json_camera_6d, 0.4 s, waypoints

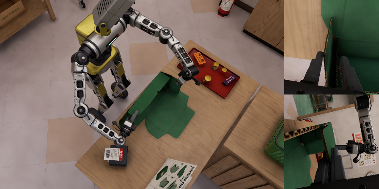R -34 114 1565, 48 -78 40, 3 -44 -90, 2. L 253 -85 1686, -23 26 94, -70 63 -35, 30. Base. Camera 2448, 5 -44 -90
{"right": {"position": [-0.034, 0.114, 1.565], "rotation": [-0.878, -0.441, 0.185, 0.031, -0.439, -0.898], "gripper": 0.002}, "left": {"position": [0.253, -0.085, 1.686], "rotation": [0.679, 0.733, -0.039, -0.698, 0.628, -0.345], "gripper": 0.030}, "base": [0.000, 0.000, 0.000]}

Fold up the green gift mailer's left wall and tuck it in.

{"right": {"position": [-0.034, 0.114, 1.567], "rotation": [-0.881, -0.437, 0.179, 0.041, -0.447, -0.893], "gripper": 0.000}, "left": {"position": [0.258, -0.116, 1.671], "rotation": [0.672, 0.740, -0.036, -0.703, 0.622, -0.345], "gripper": 0.030}, "base": [0.000, 0.000, 0.001]}
